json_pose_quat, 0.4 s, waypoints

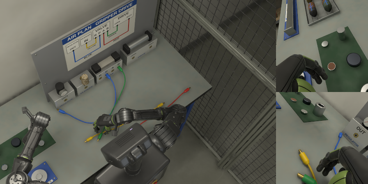R 355 -114 47, -4 19 -98, 90 43 5, 30, tips 15 24 124, 24 70 125, 6 70 125, -10 40 66, -21 39 59. L 529 189 137, 19 -20 -96, 9 -97 22, 30, tips 15 -24 124, 24 -69 125, 6 -69 125, -10 -40 66, -21 -39 60. Base. Camera -228 342 1856, 30 -38 -88, -70 -71 6
{"right": {"position": [0.355, -0.114, 0.047], "rotation": [0.067, -0.530, -0.842, -0.073], "gripper": 0.030, "thumb": [0.015, 0.024, 0.124], "index": [0.024, 0.070, 0.125], "middle": [0.006, 0.070, 0.125], "ring": [-0.010, 0.040, 0.066], "little": [-0.021, 0.039, 0.059]}, "left": {"position": [0.529, 0.189, 0.137], "rotation": [0.106, 0.989, 0.054, 0.088], "gripper": 0.030, "thumb": [0.015, -0.024, 0.124], "index": [0.024, -0.069, 0.125], "middle": [0.006, -0.069, 0.125], "ring": [-0.010, -0.040, 0.066], "little": [-0.021, -0.039, 0.060]}, "base": [0.000, 0.000, 0.000]}

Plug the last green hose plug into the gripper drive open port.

{"right": {"position": [0.340, -0.078, 0.026], "rotation": [0.067, -0.546, -0.832, -0.074], "ring": [-0.010, 0.041, 0.066]}, "left": {"thumb": [0.014, -0.024, 0.124], "middle": [0.007, -0.070, 0.125], "little": [-0.021, -0.039, 0.059]}}
